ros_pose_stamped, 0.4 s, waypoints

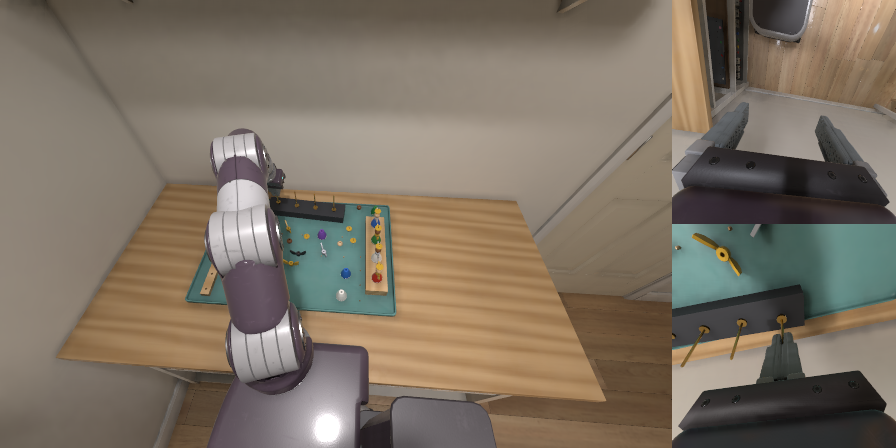R 203 -739 901, -2 -34 -94, 100 -7 0, 3. L 404 88 1074, 0 0 -100, 0 100 0, 94. Base. Head -86 52. Camera -53 -78 1588, 4 -61 -79, -100 -7 0
right_pose: {position: {x: 0.2031, y: -0.7387, z: 0.9013}, orientation: {x: 0.719, y: 0.673, z: -0.127, w: 0.118}}
right_gripper: {position: 0.0032}
left_pose: {position: {x: 0.4040, y: 0.0876, z: 1.0745}, orientation: {x: 0.000, y: -1.000, z: -0.001, w: 0.001}}
left_gripper: {position: 0.0940}
base: {forward: 0.0000, left: 0.0000, turn_left: 0.000}
head: {pan: -1.499, tilt: 0.909}

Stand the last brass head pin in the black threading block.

right_pose: {position: {x: 0.2026, y: -0.7380, z: 0.8930}, orientation: {x: 0.718, y: 0.674, z: -0.126, w: 0.117}}
right_gripper: {position: 0.0035}
left_pose: {position: {x: 0.4042, y: 0.0876, z: 1.0744}, orientation: {x: 0.000, y: -1.000, z: -0.001, w: 0.001}}
base: {forward: 0.0000, left: 0.0001, turn_left: 0.000}
head: {pan: -1.497, tilt: 0.909}
